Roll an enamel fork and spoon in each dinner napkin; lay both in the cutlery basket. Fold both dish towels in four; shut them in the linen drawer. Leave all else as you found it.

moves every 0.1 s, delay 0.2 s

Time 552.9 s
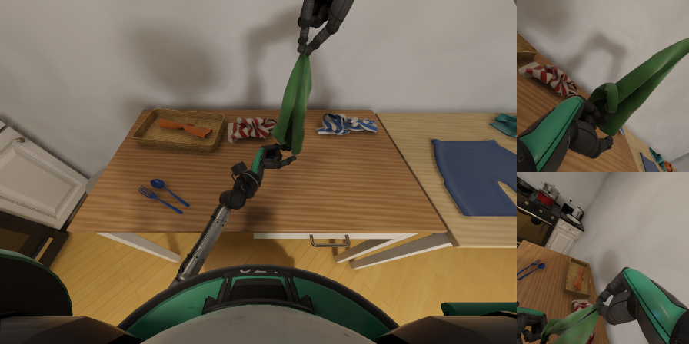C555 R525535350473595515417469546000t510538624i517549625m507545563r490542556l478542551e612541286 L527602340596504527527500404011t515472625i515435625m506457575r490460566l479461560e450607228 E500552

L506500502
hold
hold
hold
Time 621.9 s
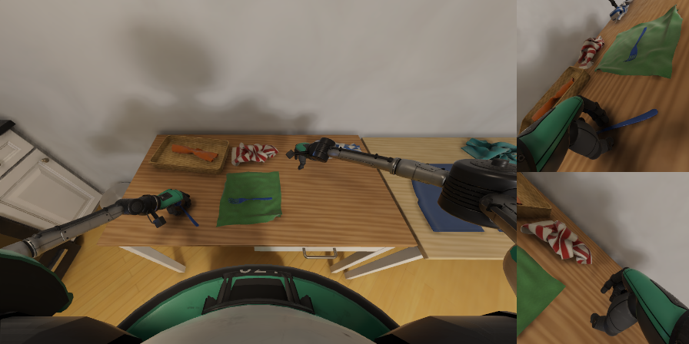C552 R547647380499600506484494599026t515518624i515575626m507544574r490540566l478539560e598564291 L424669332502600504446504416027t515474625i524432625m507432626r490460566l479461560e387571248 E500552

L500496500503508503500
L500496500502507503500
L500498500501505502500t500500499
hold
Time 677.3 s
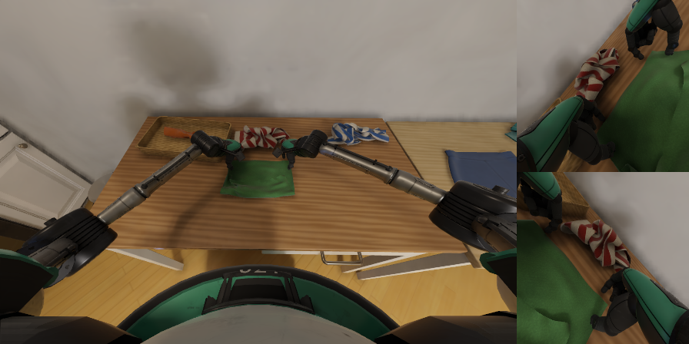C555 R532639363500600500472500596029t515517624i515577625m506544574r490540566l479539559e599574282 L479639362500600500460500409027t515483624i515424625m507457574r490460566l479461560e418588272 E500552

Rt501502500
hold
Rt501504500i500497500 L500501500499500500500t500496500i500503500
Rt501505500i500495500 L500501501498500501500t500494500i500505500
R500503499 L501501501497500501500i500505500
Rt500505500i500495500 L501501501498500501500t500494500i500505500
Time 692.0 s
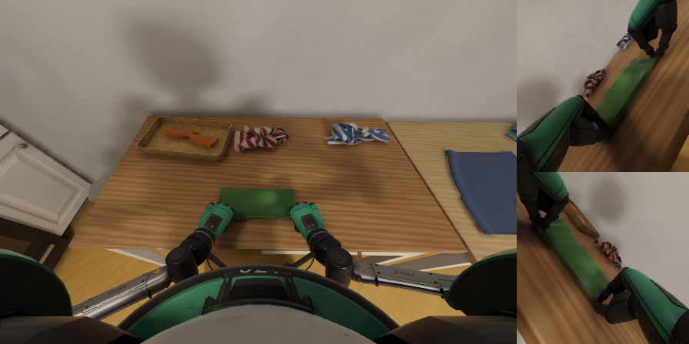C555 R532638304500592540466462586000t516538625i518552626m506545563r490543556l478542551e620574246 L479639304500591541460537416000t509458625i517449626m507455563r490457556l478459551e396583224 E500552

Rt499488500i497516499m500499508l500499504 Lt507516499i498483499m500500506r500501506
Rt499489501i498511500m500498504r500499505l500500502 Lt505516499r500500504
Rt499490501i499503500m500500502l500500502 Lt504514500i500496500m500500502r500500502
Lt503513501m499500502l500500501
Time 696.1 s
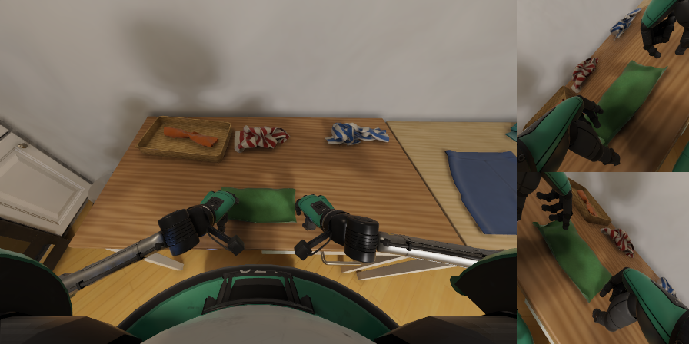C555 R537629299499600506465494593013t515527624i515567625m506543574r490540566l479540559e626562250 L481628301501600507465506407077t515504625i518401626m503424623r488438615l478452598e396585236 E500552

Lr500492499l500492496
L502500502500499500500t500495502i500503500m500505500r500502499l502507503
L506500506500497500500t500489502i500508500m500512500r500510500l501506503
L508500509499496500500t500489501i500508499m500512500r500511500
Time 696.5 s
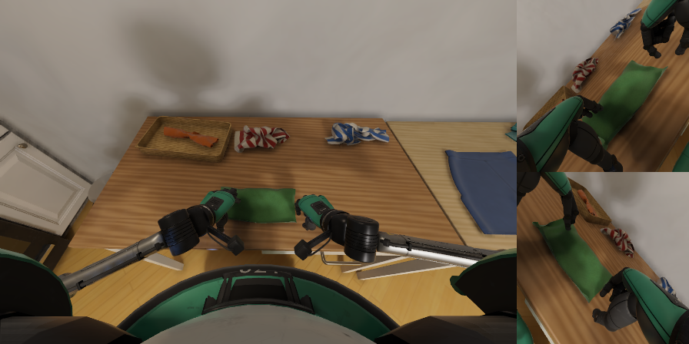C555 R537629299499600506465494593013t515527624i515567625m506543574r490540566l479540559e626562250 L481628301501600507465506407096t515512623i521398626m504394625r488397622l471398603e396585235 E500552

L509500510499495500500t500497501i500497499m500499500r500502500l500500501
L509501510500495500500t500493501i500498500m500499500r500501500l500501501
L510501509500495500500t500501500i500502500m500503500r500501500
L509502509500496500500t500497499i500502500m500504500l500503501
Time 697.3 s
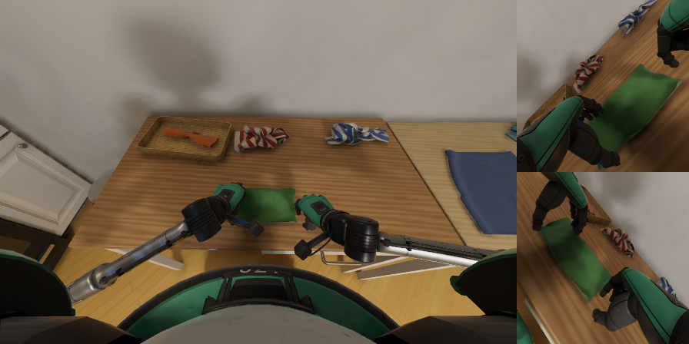C555 R537629299499600506465494593013t515527624i515567625m506543574r490540566l479540559e626562250 L488629308500600506476506403079t515500625i521406626m504406626r488407622l472406607e408594240 E500552

L509500510500496500500t500501500i500501500m500500499
L509501510500495500500t500494500i500505500m500501500
L509501510499495500500t500490500i500506500m500502500
L509501510500495500500t501484500i500508500m500504500
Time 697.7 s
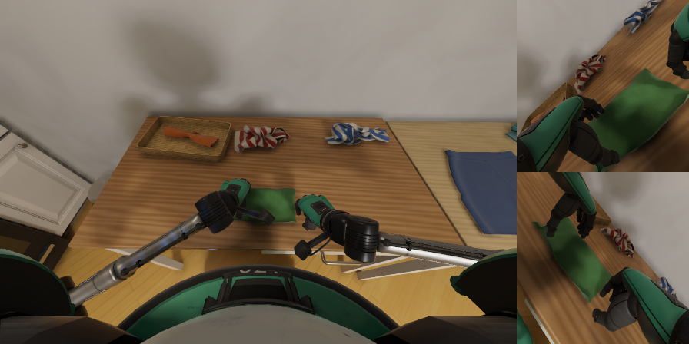C555 R537629299499600506465494593013t515527624i515567625m506543574r490540566l479540559e626562250 L492629312500600505482505402073t515497625i521408626m504409625r488407622l472406607e414597243 E500552

L510501510500495500500t500503499i500498499m500499500
L510502510500496500500t500510499i500494499m500497500l501501501
L509501510500496500500
L509501510500495500500
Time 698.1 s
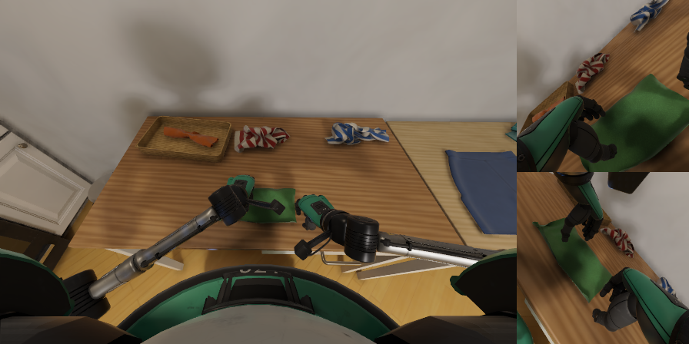C555 R537629299499600506465494593013t515527624i515567625m506543574r490540566l479540559e626562250 L495630316500600504489504401059t516487625i521414626m504411625r488407622l472406607e421600246 E500552

L510501510499495499500l500499500
L510500510500496499500
L509500509500496500500
L507503507500496500500
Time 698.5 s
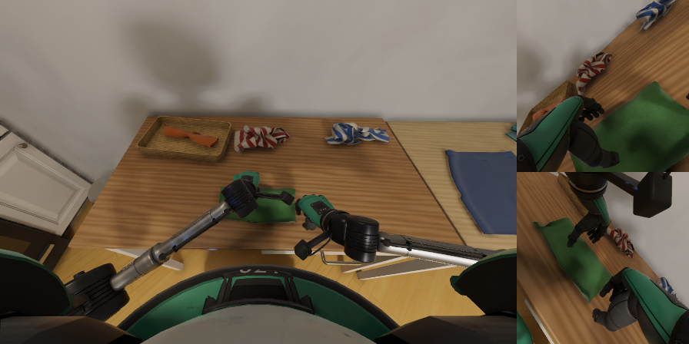C555 R537629299499600506465494593013t515527624i515567625m506543574r490540566l479540559e626562250 L499630321500600504496504400075t515498624i521408625m504408625r488407622l473407608e428602249 E500552

L504506504
L501508501
L500508500
L499509499
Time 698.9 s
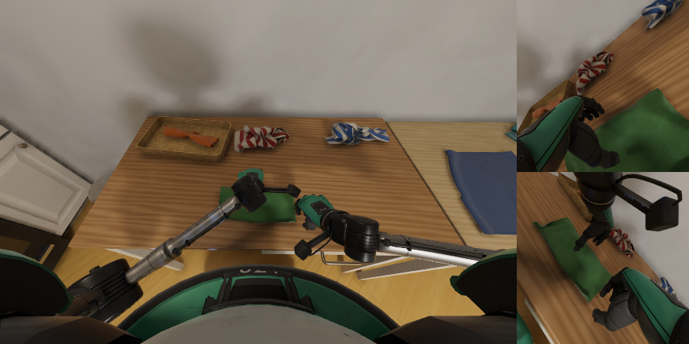C555 R537629299499600506465494593013t515527624i515567625m506543574r490540566l479540559e626562250 L502631324500600503501503400076t515498624i521408625m504408625r488407622l473407608e432603251 E500552

L500508499
L500508499
L500508500
L500507500
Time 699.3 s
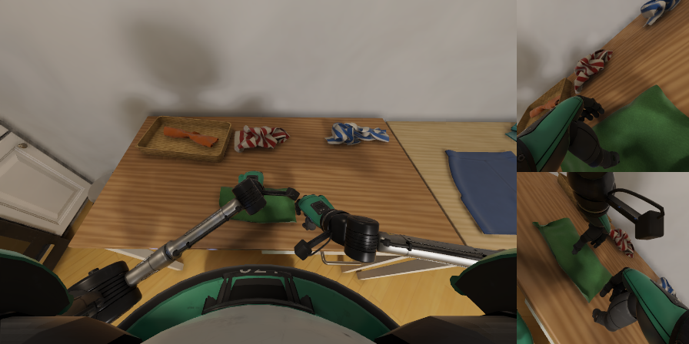C555 R537629299499600506465494593013t515527624i515567625m506543574r490540566l479540559e626562250 L502635323500600504501504400076t515498624i521408625m504408625r488407622l473407608e432603250 E500552

hold
hold
hold
R512499512499499500500
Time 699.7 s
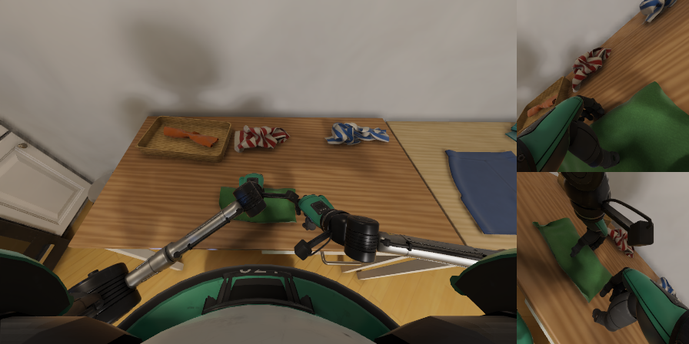C555 R537629299499600506465494593013t515527624i515567625m506543574r490540566l479540559e626561250 L502638323500600504501504400076t515498624i521408625m504408625r488407622l473407608e432603250 E500552

R524498523498498500500 L500500501
R531496529498498500500
R531495527498498501500 L500500502
R531493525499497501500
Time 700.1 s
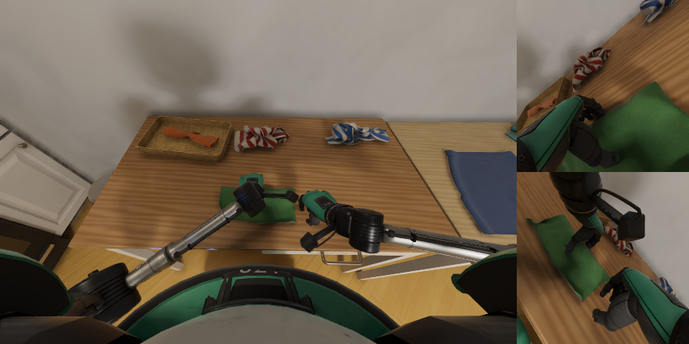C555 R541629304500600505463495593013t515527624i515567625m506543574r490540566l479540559e628557250 L502638324500600504501504400076t515498624i521408625m504408625r488407622l473407608e432603250 E500552

R532491523500497501500 L499500500
R534488521501496500500
R535487521501496500500
R534485520501496500500 L500500500
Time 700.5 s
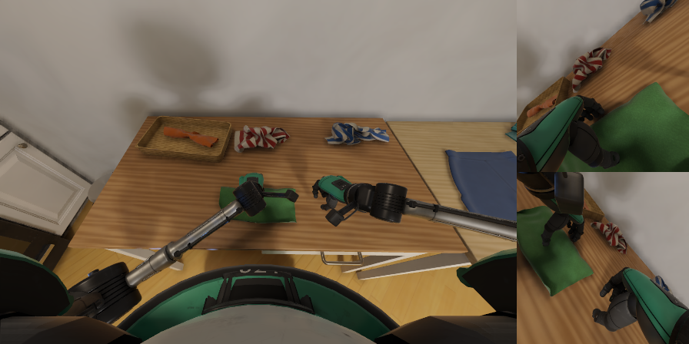C555 R554627314498600503460496592013t515527624i515567625m506543574r490540566l479540559e631547247 L502638324500600504501504400076t515498624i521408625m504408625r488407622l473407608e432603250 E500552

R533484519500497501500
R534484518500497500500
R532486517501497500500 L500500500
R520492511
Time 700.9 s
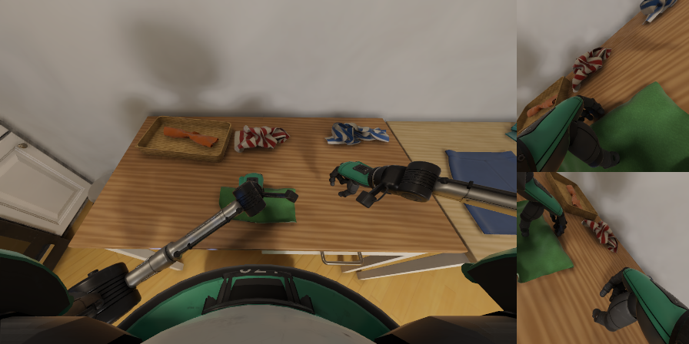C555 R568621323498600504455495589013t515527624i515567625m506543574r490540566l479540559e632538243 L502638324500600504501504400076t515498624i521408625m504408625r488407622l473407608e432603250 E500552

R508497504
L500500500
hold
hold
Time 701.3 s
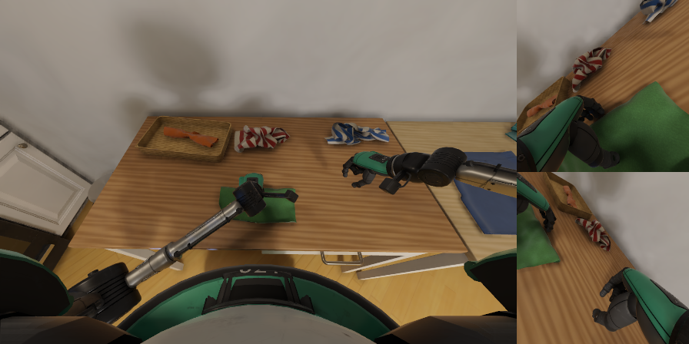C555 R576617328498600505453495588013t515527624i515567625m506543574r490540566l479540559e633535241 L502638324500600504501504400076t515498624i521408625m504408625r488407622l473407608e432603250 E500552

hold
Lt500495500i500506500m500505500r500504500l500505501
hold
Lt500495500i500506500m500505500l500506501
Lt500495500i500506500m500505500r500504500l499501499
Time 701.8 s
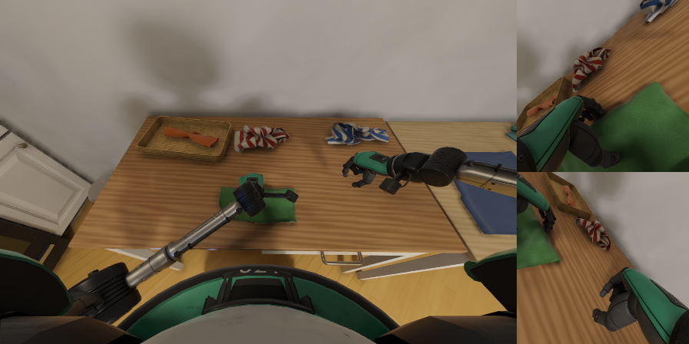C555 R577617328498600505453495588013t515527624i515567625m506543574r490540566l479540559e633535241 L502638324500600504501504400071t515496624i521411625m504410625r488409622l473411609e432603250 E500552

Li500506500m500505500r500504500l499499499
Lt499496500i500506500m500505500r500504500l499497498
Lt499496500i500505500m500505500r500504500l499497498
Lt500496500i500505500m500505500r500505500l499497498
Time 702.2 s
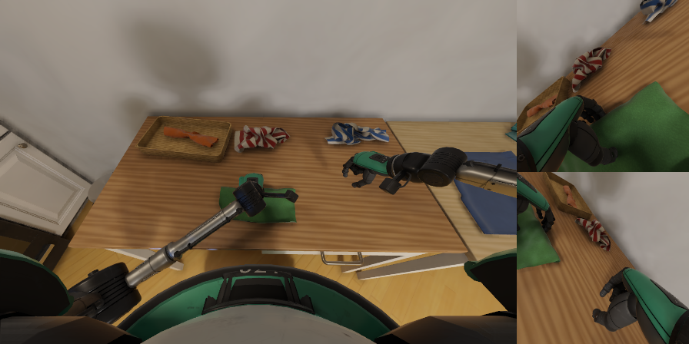C555 R577617328498600505453495588013t515527624i515567625m506543574r490540566l479540559e633535241 L502638324500600504501504400058t515491624i521418625m504416625r488413622l473417611e432603250 E500552

Lt500496500i500505500m500505500l499493498
Lt500496500i500505500m500505500r500505500l499492498
Lt500496500i500504500m500505500r500505500
Lt500496500i500504500m500505500r500505500
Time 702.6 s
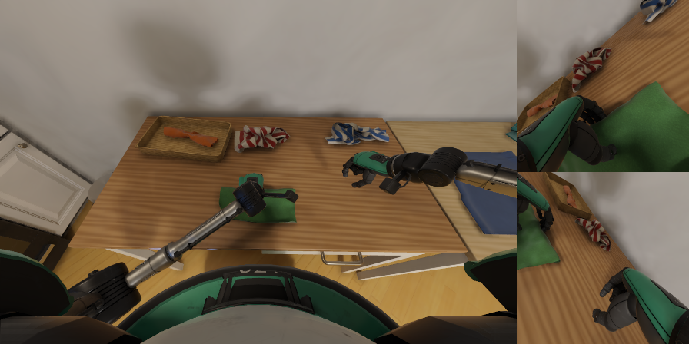C555 R577617328498600505453495588013t515527624i515567625m506543574r490540566l479540559e633535241 L502638324500600504501504400048t515486624i521424625m504422625r488418622l473416611e432603250 E500552

Lt500496500i500504500m500505500r500506500
Lt500496500i500504500m500505500r500506500
Lt500496500i500504500m500505500r500506499
Lt500496500i500504500m500505500r500506499
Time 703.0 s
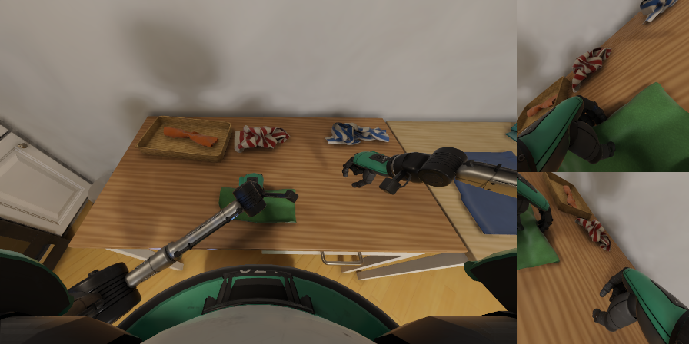C555 R577617328498600505453495588013t515527624i515567625m506543574r490540566l479540559e633535241 L502638324500600504501504400038t515482624i521429625m504428625r488425622l472410609e432603250 E500552

Lt500496500i500504500m500505500r500506500
Lt500496500i500504500m500505500
Lt500496500i500504500m500505500r500505500
Lt500495500i500504500m500505500r500506500
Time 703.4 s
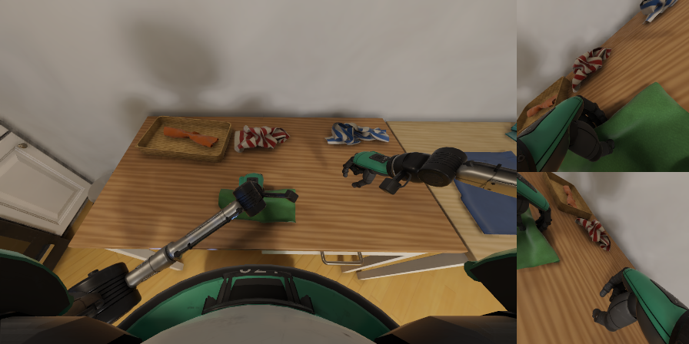C555 R577617328498600505453495588013t515527624i515567625m506543574r490540566l479540559e633535241 L502638324500600504501504400028t515477625i521434625m504434625r488432622l472410609e432603250 E500552

Lt500495500i500504500m500506500r500506500
Lt500495500i500505500m500506500r500505500
Lt500495500i500505500m500506500r500506500
Lt500495500i500505500m500506499r500506500
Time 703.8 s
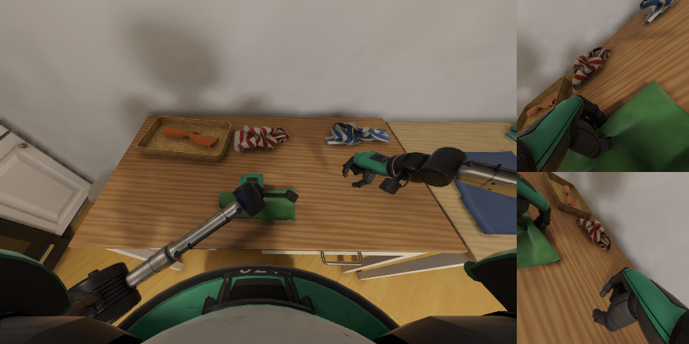C555 R577617328498600505453495588013t515527624i515567625m506543574r490540566l479540559e633535241 L502638324500600504501504400019t515473625i521438625m504440626r488438622l472410609e432603250 E500552

Lt500495500i500505500m500506499r500506500
Lt500494500i500505500m500506500r500506499
Lt499494500i500506500m500505500r500506499
Lt499492499i500506499m500506499r500506500
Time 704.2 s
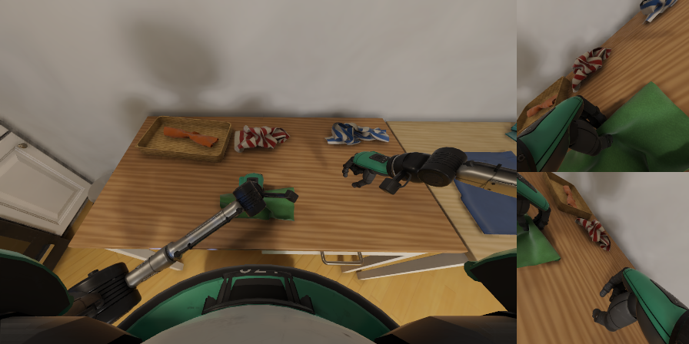C555 R577617328498600505453495588013t515527624i515567625m506543574r490540566l479540559e633535241 L502638324500600504501504400009t516469625i521444626m504446626r488445622l472410609e432603250 E500552

Lt500496499i500508499m500506499r500505500
Lt500490497i500506498m500504498r500505500
Lt501481494i499509497m501506497r500504499
Lt502472491i499513495m501507496
